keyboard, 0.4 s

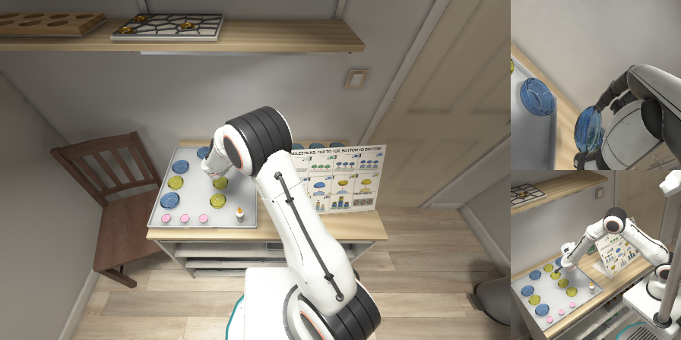R -6 715 690, 53 79 31, 16 -45 88, 55, tips 22 14 176, 21 116 178, 9 63 90, -14 60 80, -31 59 73. Base. Head 0 50. Camera 828, 0 77 64, 100 0 0

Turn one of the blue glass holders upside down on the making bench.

> d11 r3 w3 i7 e12 j8 x15
